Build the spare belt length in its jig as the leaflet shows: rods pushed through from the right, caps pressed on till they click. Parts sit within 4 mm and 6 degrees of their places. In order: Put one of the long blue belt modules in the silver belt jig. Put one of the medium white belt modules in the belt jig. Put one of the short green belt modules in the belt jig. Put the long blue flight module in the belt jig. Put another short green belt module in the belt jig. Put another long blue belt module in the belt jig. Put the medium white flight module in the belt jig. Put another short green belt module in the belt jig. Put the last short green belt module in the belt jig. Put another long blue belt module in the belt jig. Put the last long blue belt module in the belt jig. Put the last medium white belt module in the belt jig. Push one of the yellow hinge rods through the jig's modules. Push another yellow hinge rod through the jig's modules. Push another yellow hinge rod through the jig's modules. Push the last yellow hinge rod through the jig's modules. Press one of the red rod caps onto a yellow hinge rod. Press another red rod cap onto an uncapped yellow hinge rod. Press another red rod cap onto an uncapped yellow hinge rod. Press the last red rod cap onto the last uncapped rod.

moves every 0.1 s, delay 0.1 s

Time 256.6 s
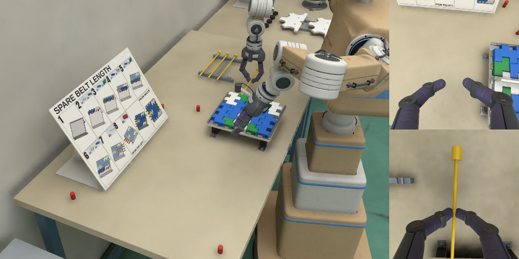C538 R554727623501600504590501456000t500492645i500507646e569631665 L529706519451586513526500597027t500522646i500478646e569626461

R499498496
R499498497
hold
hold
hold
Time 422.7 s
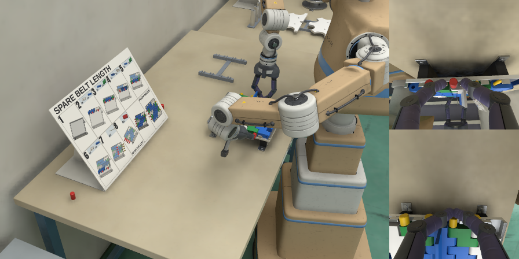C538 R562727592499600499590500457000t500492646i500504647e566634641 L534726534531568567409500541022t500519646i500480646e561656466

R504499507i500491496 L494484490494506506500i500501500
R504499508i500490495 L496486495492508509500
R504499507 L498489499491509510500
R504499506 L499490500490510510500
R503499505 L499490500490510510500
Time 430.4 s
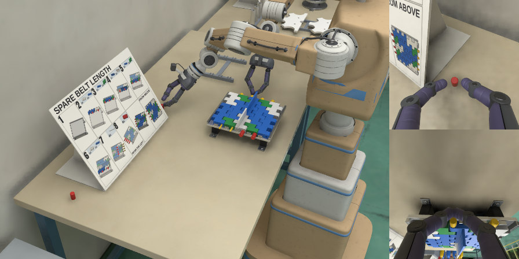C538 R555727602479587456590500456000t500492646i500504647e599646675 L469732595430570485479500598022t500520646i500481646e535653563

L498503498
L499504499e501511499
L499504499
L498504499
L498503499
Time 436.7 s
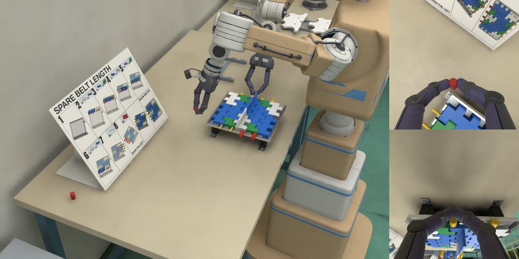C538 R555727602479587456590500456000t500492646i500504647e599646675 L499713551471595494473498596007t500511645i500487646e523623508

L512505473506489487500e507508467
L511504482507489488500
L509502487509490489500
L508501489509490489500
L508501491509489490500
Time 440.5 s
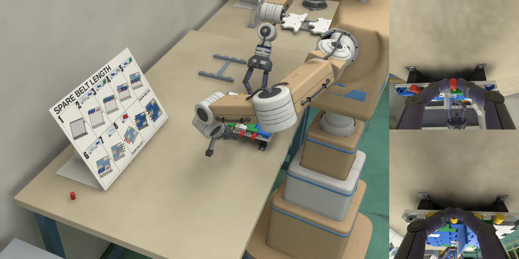C538 R553727597479587456590500456000t500492646i500504647e597647672 L523727533530571563409501542007t500511645i500487646e545648461

Rt500503499i500495498 L503498502
L502499502
L502499501
R501498500
hold
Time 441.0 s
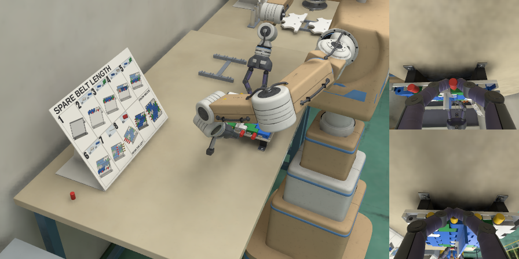C538 R553727597479587456590500456000t500492646i500504647e597647672 L523727534530571563409501542007t500511645i500487646e545648461

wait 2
L501498501
L502498502
L502498503
L503498502
L502498502
Rt500504498i500494497 L502498501
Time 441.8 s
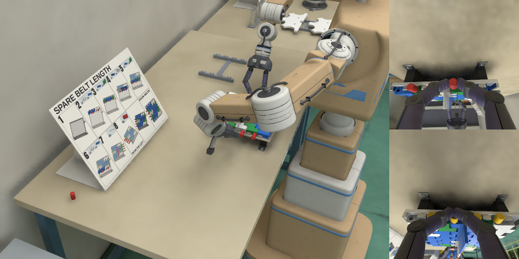C538 R553727597479587456590500456000t500492646i500504647e597647672 L523727535530571563409501542007t500511645i500487646e544648461

Rt500505498i500493497
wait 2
Rt500506497i500491496
Rt500507497i500490495 L502499502
hold
L502499503
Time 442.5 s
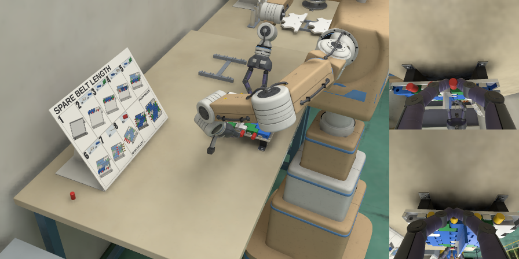C538 R553727597479587456590500456000t500492646i500504647e597647671 L524727536530571564409501542007t500511645i500487646e544648461

L502499503
L503498504
L503498505
L503498505
L503498505
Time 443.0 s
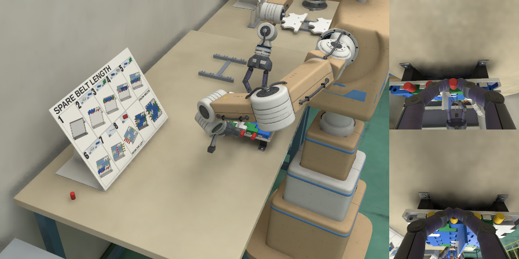C538 R553727597479587456590500456000t500492646i500504647e597647671 L524727538530571563409501542007t500511645i500487646e544648462

L503498504
L503498504
L503498504
hold
L502499502
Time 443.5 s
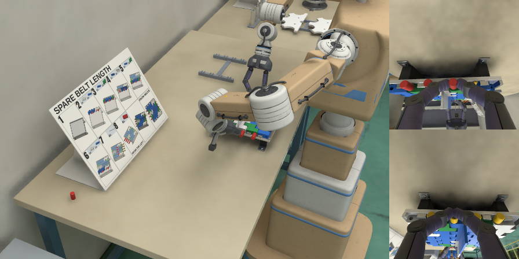C538 R553727597479587456590500456000t500492646i500504647e597647671 L525727539530571563409501542007t500511645i500487646e543648462

L502498502
L502498502
L502498502
L503498502
hold
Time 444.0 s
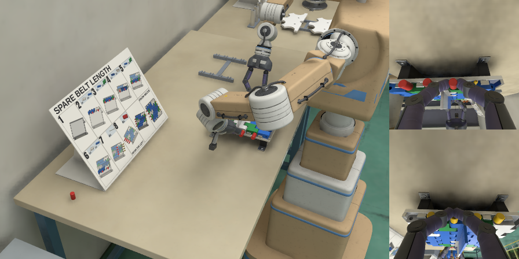C538 R553727597479587456590500456000t500492646i500504647e597647671 L525727540530571563409501542007t500510645i500487646e543648462

hold
L502498502
hold
L502499502
hold
hold
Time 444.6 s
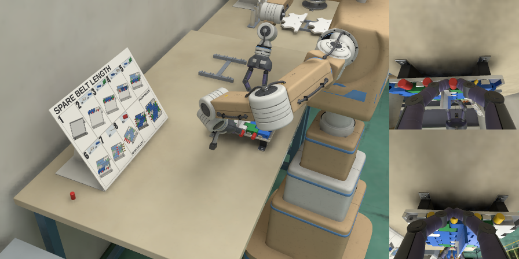C538 R553727598479587456590500456000t500492646i500504646e597647672 L526727541530571563409501542007t500510645i500487646e543648462

L502498501
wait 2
L502499500
hold
L501498499
hold
Rt500506498i500491496
Rt500504499i500494498
Ri500495498
hold
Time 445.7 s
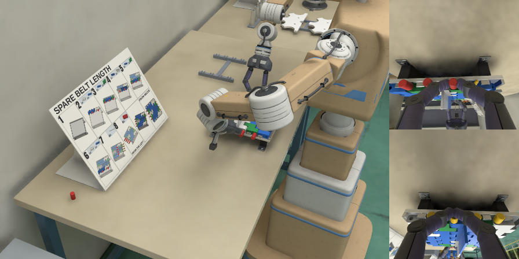C538 R553727597479587456590500456000t500492646i500505647e597647672 L526727540530571563409501542007t500511645i500487646e543648462

Rt500504498
hold
hold
hold
hold
L501498500
L501498499
hold
L501498500
Lt500485493i500524488
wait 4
Lt500488494i500520491
Lt500495498i500508497
Lt500501500i500499500
Lt500503500i500497500
Lt500503500i500497500
hold
hold
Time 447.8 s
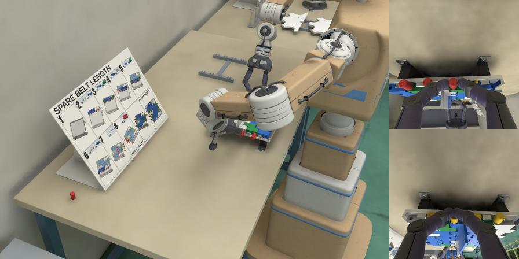C538 R553727597479587456590500456000t500492646i500505647e597647671 L525727540530571563409501542013t500514646i500484646e543648462

Lt500502500
Lt500503500
hold
Li500499500
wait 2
R503499502 L498493493
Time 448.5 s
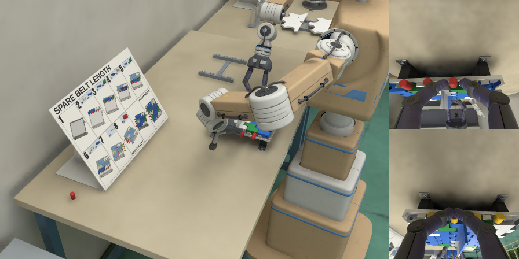C538 R553727597479587456590500456000t500492646i500505647e597647672 L525727540530571563409501542018t500518646i500483646e543648462

R504499505 L495487485500501501500
R505499508 L493484485498503503500
R505499509i500494497 L492485490496506506500
R504499511t500505498i500493497 L493489495494508508500
R502499512i500492496 L496492498492510509500
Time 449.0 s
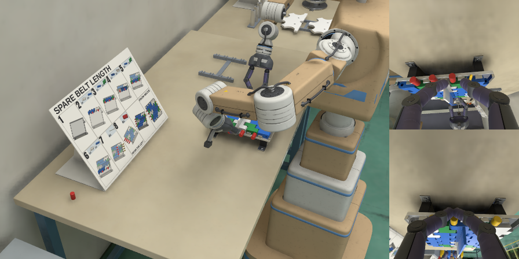C538 R554727600479587456590500456000t500492646i500505647e599647674 L522721534529575560412497547019t500518646i500483646e545648461

R500499511t500506498i500491496 L497493500492511511500
R497499509t500507497i500490495 L496493500492511511500
R495499509i500489495 L496493500492511511500
R495499508 L496492500492511511500
R495498507 L496493500492511511500
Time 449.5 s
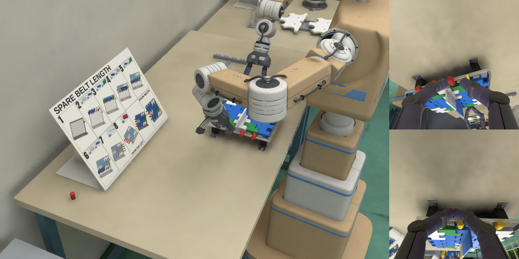C538 R552727606479587456590499456000t500493646i500504647e600647677 L519718534523587543424489564019t500518646i500483646e541644464

R495498506 L496493500492510510500
R494499507 L497493500492510511500
R493499507 L498493501492511511500
R495499506 L497493501492511511500
R497498504 L496492501492511511500
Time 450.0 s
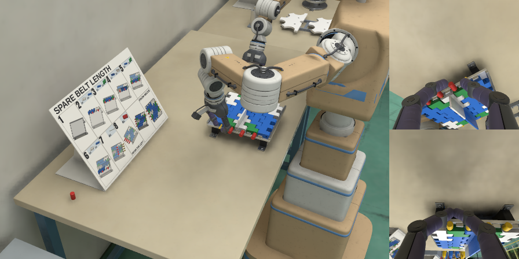C538 R549727609479587455590499456000t500493646i500504647e600646677 L516716533512595527440485578019t500518646i500483646e537640469

L497491501492511511500
R501498501 L498492501493511510500
L498493500493510511500
L498494500492511511500e493487513
L497494500492511511500e493484515
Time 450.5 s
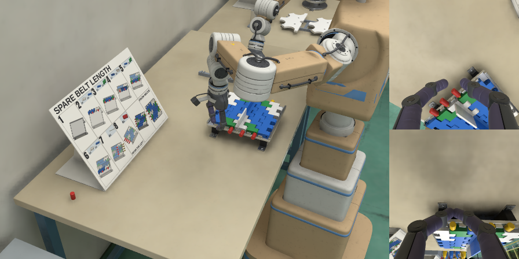C538 R548727610479587456590499456000t500493646i500504647e600646677 L513713533497599514459486590019t500518646i500483646e533635474

L496494500492511511500e494483515
L496493500492510511500e495486515
L497493500492510511500e495488515
L497492500492511511500e495486515
L497492500493511511500e496483516
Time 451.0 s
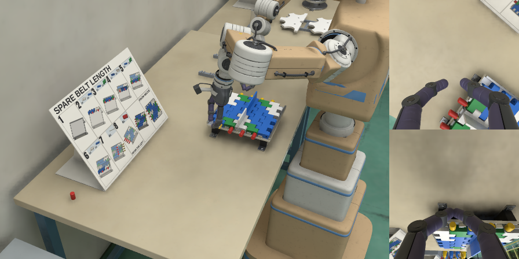C538 R548727610479587456590500456000t500493646i500504647e600647677 L510710533479598502479494598019t500518646i500483646e531628481

L498494500494508508500
L499496500496506506500
L500497500498503503500
hold
hold
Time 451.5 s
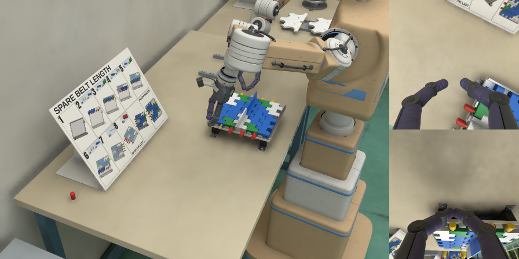C538 R548727610479587456590499456000t500493646i500504647e600646677 L509708533469595497490500600019t500518646i500483646e530623486

hold
hold
hold
L502499500
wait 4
R502499501
R503499502 B500501500
R503499503 B500503500
R503499503 B500504500
R503499503 B500504501
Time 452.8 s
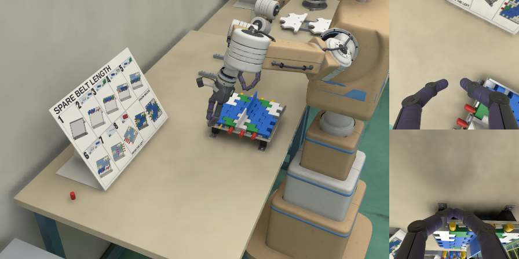C538 R548727610479587456590500456000t500493646i500504647e600646677 L509708532468595497490500600019t500518646i500483646e529623485

R504498505 B499504501
R504498506 B499505500
R504498506 B500506500
R504499507 B500507501
R505499508 B499508501
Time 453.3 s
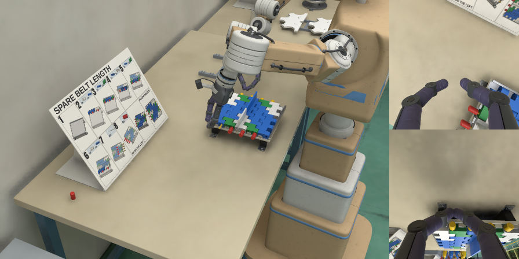C538 R548727610479587455590500456000t500493646i500504647e601646677 L508708529468595497490500600019t500518646i500483646e528623483

R506499508 B499508501
R506498509 B499509501
R506499510500501500500 B500509501
R506499510 B500510501
R506499511 B499511501
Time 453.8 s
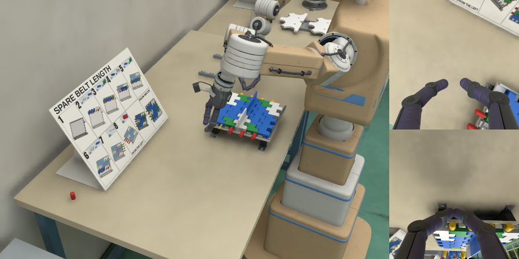C538 R548727610479587456590500456000t500493646i500504647e601646677 L506708525468595497490500599019t500518646i500483646e527623479

R507499511 B499512501
R508499511 B499512501
R507499512 B499513501
R508498513 B499513501
R508498514 B499514501
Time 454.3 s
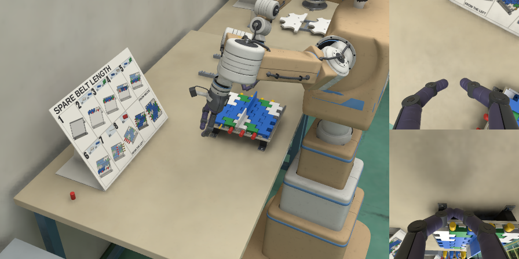C538 R548727610479587456590500456000t500493646i500504647e602646676 L503708519469595497489500599019t500518646i500483646e525623473

R508499515 B499515502
R509499514500501500500 B499515502
R509499514 B499515501
R509499515e509496509 B499516501
R509499516 B499516502
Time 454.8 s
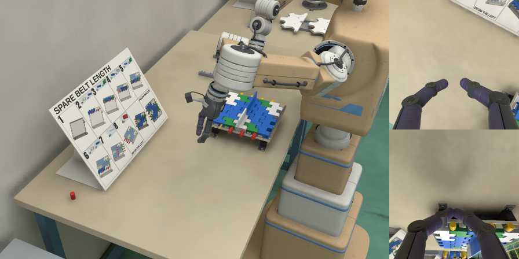C538 R548727610478587456590500456000t500493646i500504647e603645674 L500708511469595497489500599019t500518646i500483646e522623465

R509499516 B499516502
R509499516 B499517501
R510499516 B499517501
R510498517500501500500 B499517502
R510499518 B498518502
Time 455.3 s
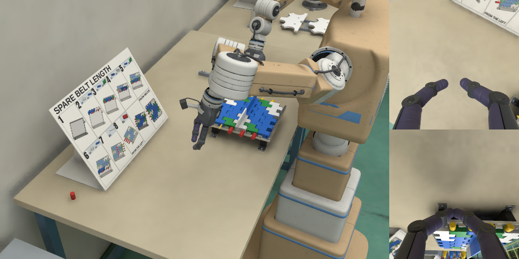C538 R548727610479587456590500456000t500493646i500504647e605644671 L496708503469595497488500599019t500518646i500483646e519623457

R510499516 B498518502
R510499517 B499519502
R509499517 B499518502
R509499518 B499518501
R510499518 B499518501
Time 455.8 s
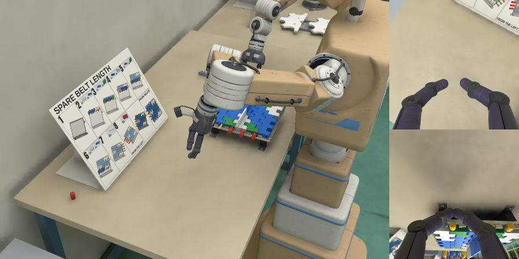C538 R548727610479587456590500456000t500493646i500504647e607644667 L493708493469595497488500599019t500518646i500483646e515623448

R511499518500501500500 B499519502
R510499517 B498518502
R510498517e511495505 B498518502
R510499517 B499519502
R509499517 B499519502
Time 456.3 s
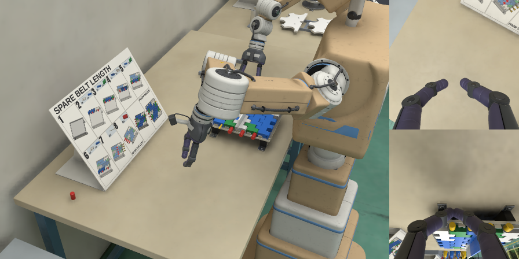C538 R548727610478587456590500456000t500493646i500504647e610643662 L489708484469595496487500599019t500518646i500483646e512623439

R509500517 B499518501
R510498517500501500500 B499517501
R511499517 B499518502
R510499516 B498518502
R509499516 B498517502
